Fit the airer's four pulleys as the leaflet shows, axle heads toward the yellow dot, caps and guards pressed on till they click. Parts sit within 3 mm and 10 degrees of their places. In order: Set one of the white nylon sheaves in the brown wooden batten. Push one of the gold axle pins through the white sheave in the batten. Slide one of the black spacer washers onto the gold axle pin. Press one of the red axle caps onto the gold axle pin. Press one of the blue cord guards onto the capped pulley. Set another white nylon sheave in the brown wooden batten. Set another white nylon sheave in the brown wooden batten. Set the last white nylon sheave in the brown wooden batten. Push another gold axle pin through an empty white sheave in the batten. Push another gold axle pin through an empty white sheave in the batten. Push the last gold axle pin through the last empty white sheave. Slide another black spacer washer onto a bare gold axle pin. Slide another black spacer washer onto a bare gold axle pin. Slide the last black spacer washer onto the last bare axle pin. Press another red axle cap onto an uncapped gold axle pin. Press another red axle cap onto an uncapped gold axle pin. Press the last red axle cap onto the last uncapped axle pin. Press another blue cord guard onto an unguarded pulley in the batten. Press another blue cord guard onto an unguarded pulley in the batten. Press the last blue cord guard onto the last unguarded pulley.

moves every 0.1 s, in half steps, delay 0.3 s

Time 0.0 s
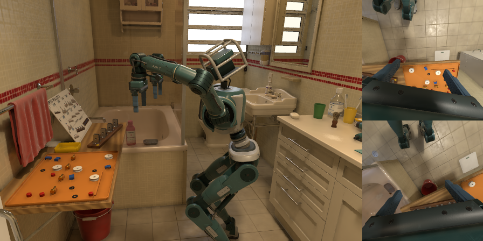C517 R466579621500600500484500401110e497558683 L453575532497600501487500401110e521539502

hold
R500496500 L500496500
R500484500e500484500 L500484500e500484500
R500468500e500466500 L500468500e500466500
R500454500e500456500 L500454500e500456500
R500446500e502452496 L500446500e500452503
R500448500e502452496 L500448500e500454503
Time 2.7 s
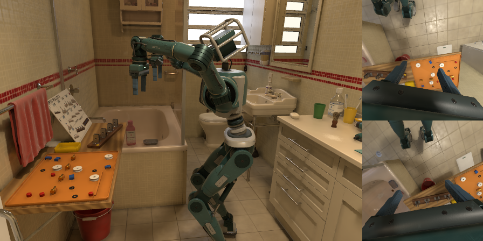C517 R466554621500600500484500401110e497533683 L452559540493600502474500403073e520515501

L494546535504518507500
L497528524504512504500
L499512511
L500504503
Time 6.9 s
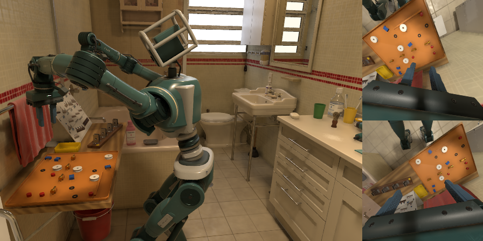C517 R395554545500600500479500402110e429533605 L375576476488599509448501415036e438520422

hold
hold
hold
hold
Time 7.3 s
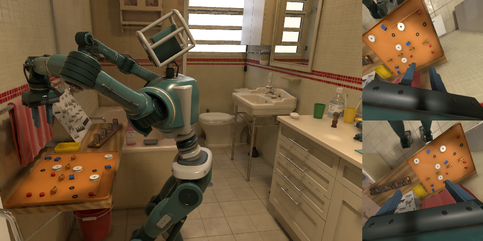C517 R393554543500600500479500402110e427533603 L373576474488599509448501415036e435520419

R503510495499504496460
R505522488499510493460e500498497
R504540478496518487460e500498497
R506552471494524481460e500496494
R509562465491528478467e497500494
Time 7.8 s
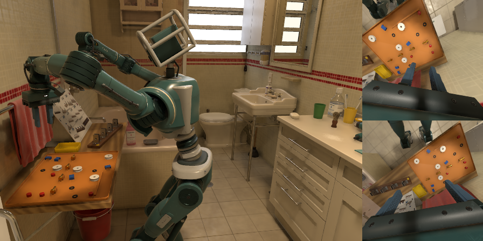C517 R394554543501600500478500403109e427533603 L373575474488599509448501415036e435520419

R509564462491530478500e495514497
R509566462488530478500e487530498
R506568462487530479500
R509568462487530479500
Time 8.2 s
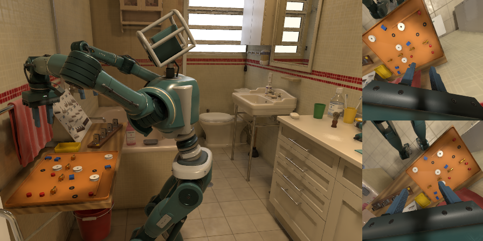C517 R395565537513599495462501407073e427533602 L373576474488599509448501415036e435520419

R511570461485530481500
R509570462484530482500
R508568464484530482500e489566512
R505564466482530483500
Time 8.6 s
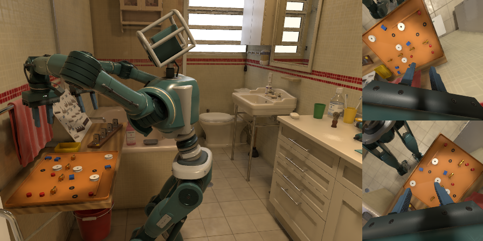C517 R396580529526595482442501418058e424541602 L373576474488599509448501415036e435520419

R503564468481530485500
R506562468482530486500
R507562466482530486500
R507562466481530488500
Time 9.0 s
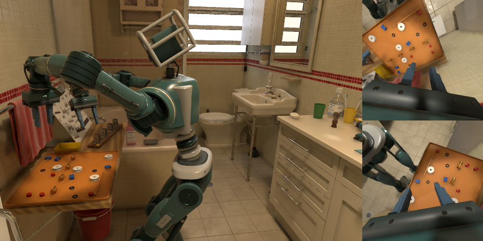C517 R398594521533588465426501433058e421554604 L373576474488599509448501415036e435520419

R509562468479530489500
R509560468478530490500
R509560468476530492500
R509564465476530492500
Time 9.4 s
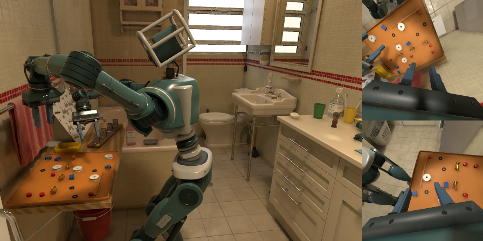C517 R399608515531579447413501451058e422566608 L373575474488599509448501415036e435520419

R511568461478528493500
R512568454482524498500
R513564451486518499500
R509548457492510500500
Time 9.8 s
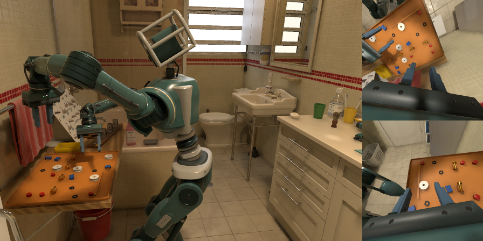C517 R401622508522566428404501472058e426580613 L373575474488599509448501415036e435520419

R505532466
R502516482
hold
hold
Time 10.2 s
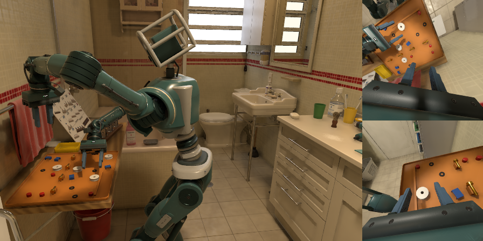C517 R404635498513557419401501484058e428591610 L373575474488599509448501415036e435520419

hold
hold
hold
hold
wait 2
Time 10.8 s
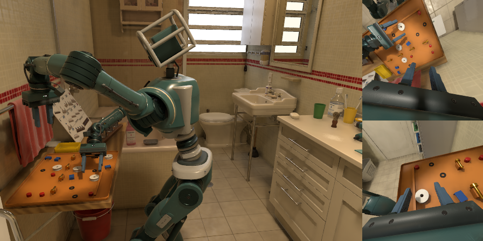C517 R404637496513557419401501485058e428593608 L373575474488599509448501415036e435520419

hold
R504508499e499498499
R508518500e501502499
R511526501
R510532502
R506528500
R501520499
R500510497
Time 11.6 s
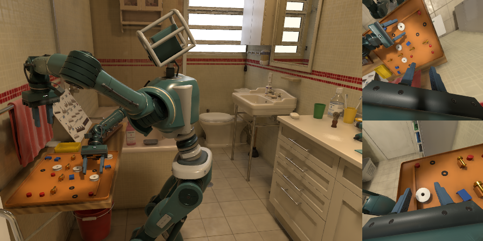C517 R406640496513557419401501485058e429593608 L373575474488599509448501415036e435520419

R501504499
hold
R500500500500500497477
hold
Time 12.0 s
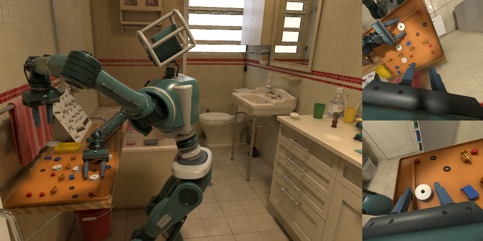C517 R406645496513557419401501485058e430596607 L373576474488599509448501415036e435520419

R500500500500500500500
hold
hold
hold
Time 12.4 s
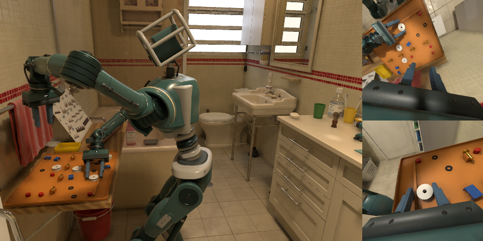C517 R407645496514557419401502484047e430596607 L373575474488599509448501415036e435520419

hold
hold
hold
hold
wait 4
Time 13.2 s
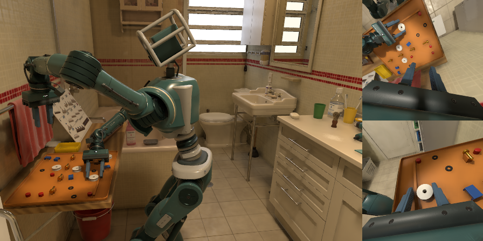C517 R407645496514557419401501484047e430596607 L373575474488599509448501415036e435520419

hold
hold
hold
hold
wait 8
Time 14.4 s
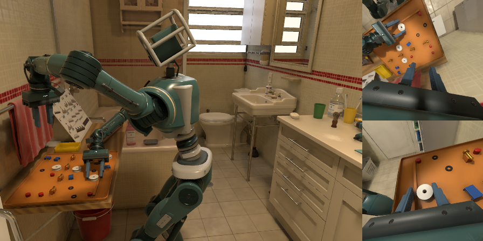C517 R407645496514557419401501484047e430596607 L373575474488599509448501415036e435520419

hold
hold
hold
hold
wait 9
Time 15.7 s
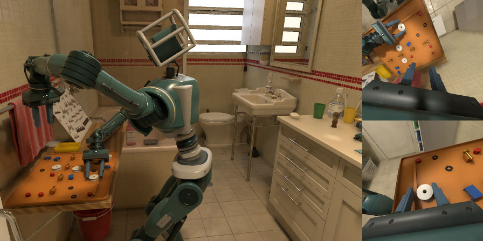C517 R407645496514557419401501484046e430596607 L373575474488599509448501415036e435520419

hold
hold
hold
hold
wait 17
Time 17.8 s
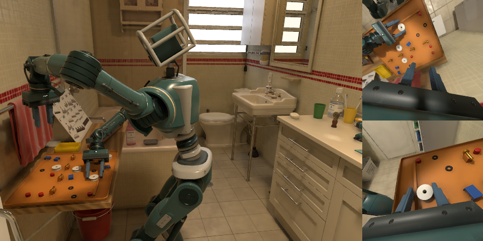C517 R407645496514557419401502484046e430596607 L373575474488599509448501415036e435520419

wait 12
R499500501500502500514
R499500501500502500506
R500500500500500500500
hold
R501496499
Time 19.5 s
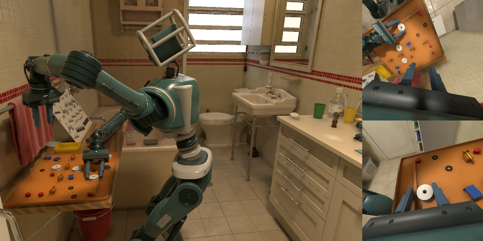C517 R406645496513557419401501485051e430596607 L373575474488599509448501415036e435520419

R501488499
R500480500500500500506
R500476500
R499480499
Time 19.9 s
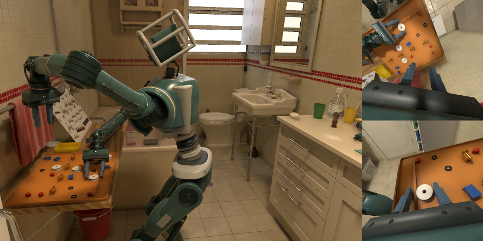C517 R406644496513557419401501485052e430596607 L373575474488599509448501415036e435520419

hold
R501498499
hold
hold
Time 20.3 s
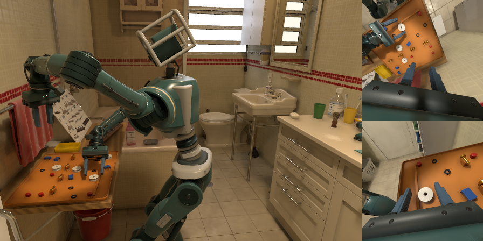C517 R406640496513557419401501485058e429593608 L373575474488599509448501415036e435520419

hold
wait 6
R496512501
R493522504
R494524503
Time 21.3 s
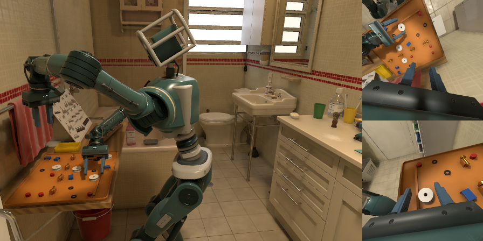C517 R406640496513557419401501485058e429593607 L373575474488599509448501415036e435520419

R497520503
R500514500
hold
hold
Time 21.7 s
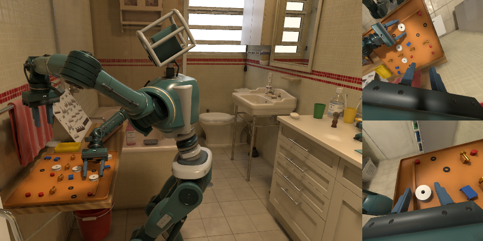C517 R405644496513557419401502485058e430596607 L373575474488599509448501415036e435520419

R500500500500500500477
hold
hold
R499500501
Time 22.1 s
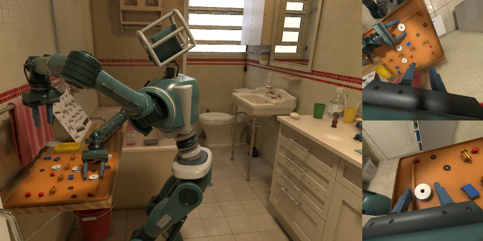C517 R405645496513557419401501485058e430597606 L373575474488599509448501415036e435520419

hold
hold
hold
hold
hold
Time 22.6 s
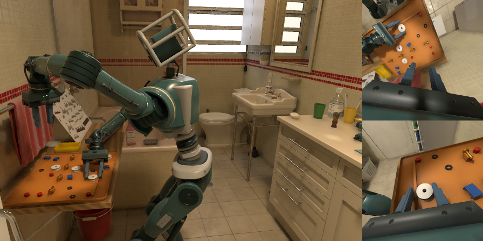C517 R406645496513557419401502485047e430597607 L373575474488599509448501415036e435520419

hold
hold
hold
hold
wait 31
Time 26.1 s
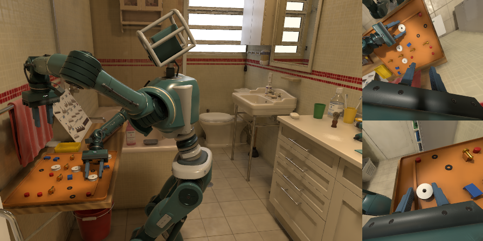C517 R406645496513557419401502485046e430597607 L373575474488599509448501415036e435520419

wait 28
R499500501501498501514
R499500501501498501506
R500500500500500500500
hold
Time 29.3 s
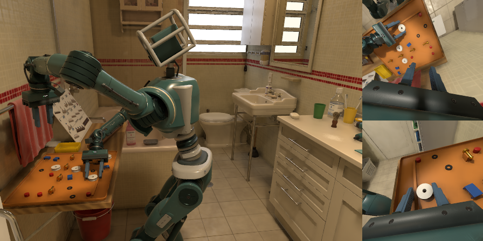C517 R406645496513557419401501485047e430597607 L373575474488599509448501415036e435520419

R500496500
R500486500
R500480500500500500506
R501478501
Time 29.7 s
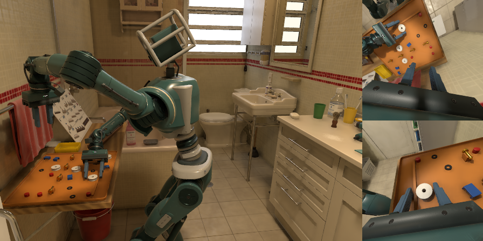C517 R405645496513557419401501485052e430597607 L373575474488599509448501415036e435520419

R503482500
hold
R500498500
hold
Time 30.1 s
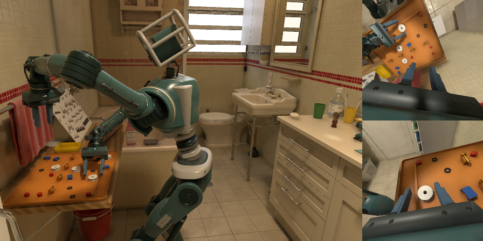C517 R405641496513557419401501485058e429594608 L373575474488599509448501415036e435520419

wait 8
R497504500
R494508500
R494510500
R497508500
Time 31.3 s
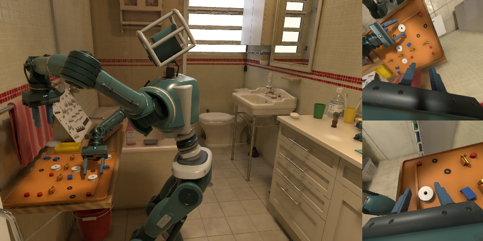C517 R406640496513557419401501485058e429594608 L373575474488599509448501415036e435520419

hold
R500502500
hold
hold
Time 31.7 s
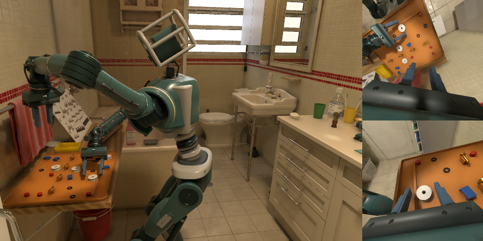C517 R405642496513557419401501485058e429595607 L373575474488599509448501415036e435520419

R500506500
R500510500
R500514497
R500512497
hold
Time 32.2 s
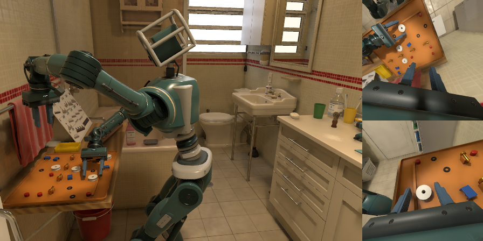C517 R405643496513557419401501485058e429595607 L373575474488599509448501415036e435520419

R500502500
R500500500500498500477
hold
R499500501500500500500
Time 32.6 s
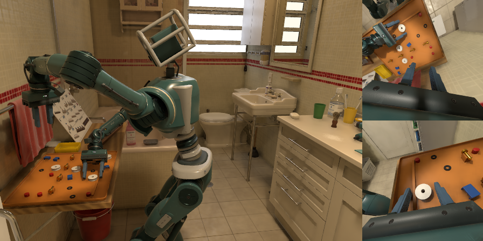C517 R405645496513557419401501485058e430597606 L373575474488599509448501415036e435520419

hold
hold
hold
hold
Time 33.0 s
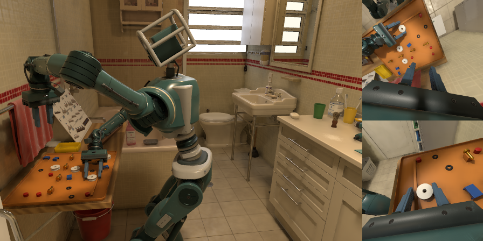C517 R405645496514557419401501484047e430597606 L373575474488599509448501415036e435520419

hold
hold
hold
hold
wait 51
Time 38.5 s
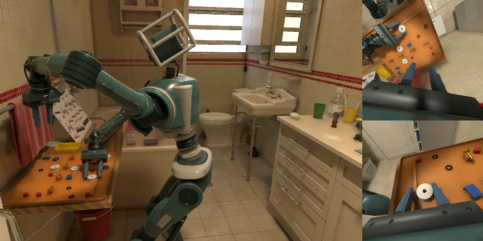C517 R405645496513557419401501485046e430597606 L373575474488599509448501415036e435520419

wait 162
R499500501500500500515
R499500501500500500506
hold
R501492499
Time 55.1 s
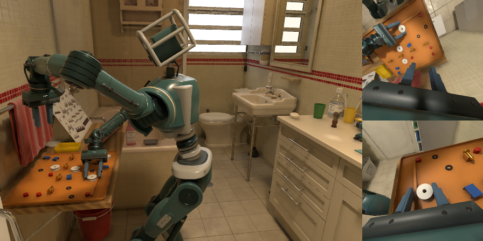C517 R405645496513557419401501485046e430597606 L373575474488599509448501415036e435520419

R501480499500500500483
R505472517500502500500
R512466540500506500500
R522470566500510500500
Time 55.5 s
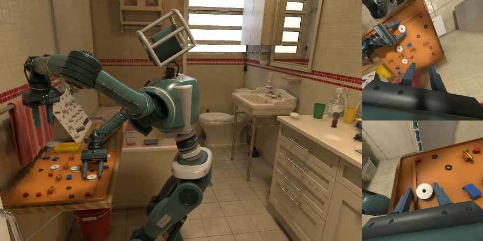C517 R405644496513557419401501485052e430597606 L373575474488599509448501415036e435520419

R527472586500512500500
R527470596500512500497e542460597
R529468595499512499500
R529472592499514499500
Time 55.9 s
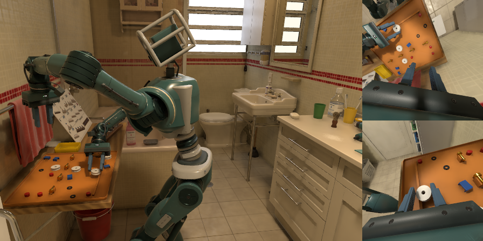C517 R407638504509558419401501489039e431591616 L373575474488599509448501415036e435520419

R528476591501514499500
R528476594501514499500
R528474594500512500500
R529472595500512500500
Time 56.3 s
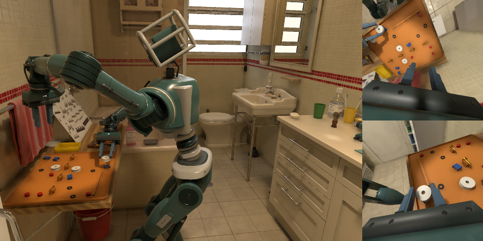C517 R413632524501557418400501499039e442584636 L373575474488599509448501415036e435520419

R529470595500514500500
R529468595500514500500
R528468594499514499500
R529470592499512499500
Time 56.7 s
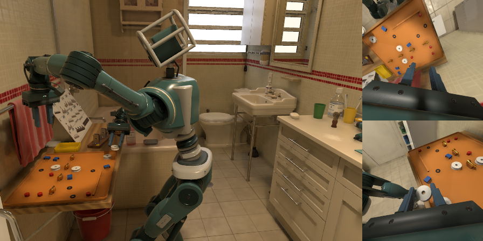C517 R419626545493558419400501510039e461578652 L373575474488599509448501415036e435520419

R529472589500512500500
R523478571500510500500
R513488547500506500500
R504496526
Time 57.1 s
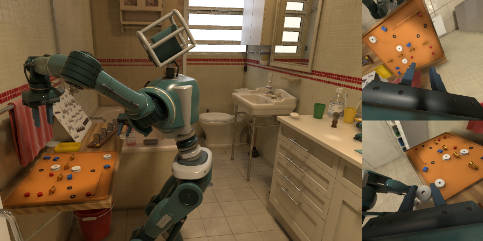C517 R425619565484557420402501520039e487571661 L373576474488599509448501415036e435520419

R501498510
hold
hold
hold
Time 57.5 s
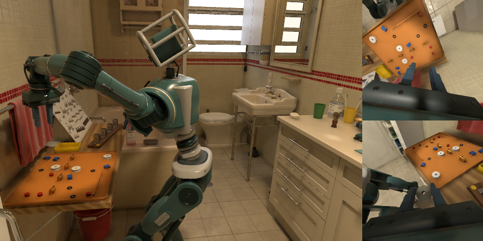C517 R429616576479557421403501526039e501567661 L373576474488599509448501415036e435520419

B500500494
B500501481
B500502463
B500503448
B500504438
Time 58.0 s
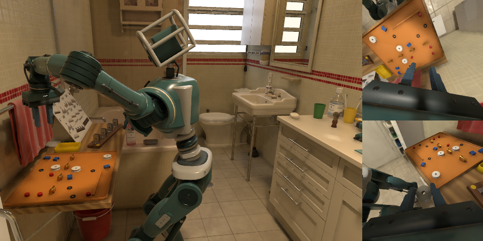C517 R429616577479557421403501526039e502567661 L373576475488599509447501415036e435520420

B500505433
B500505434
B501504439
B501503451
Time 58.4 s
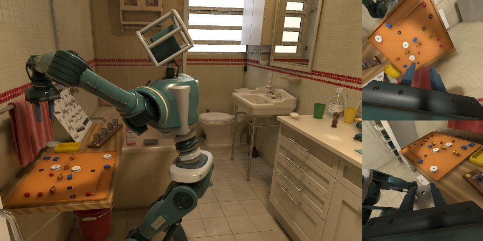C517 R437616585468557424408501539039e520567658 L366575492489599510436501423036e420520428

B500502465
B500501483
hold
hold
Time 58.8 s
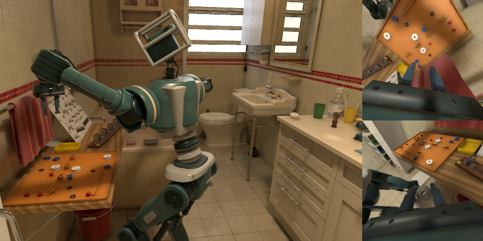C517 R448616593455557431417501555039e543567650 L362575514491599512423501436036e403520442

hold
hold
hold
hold
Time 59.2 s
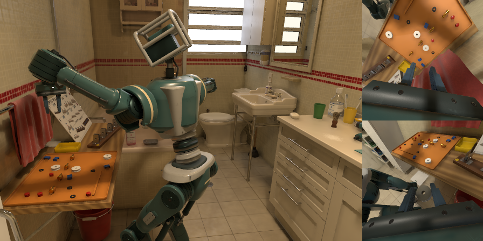C517 R450616594453557433418501558039e547567649 L361576518492599512421501438036e401520445

L506506497497496497522
L512514492493492495500
L519528488488486489500
L525540486484480485500
L530546486481476482500
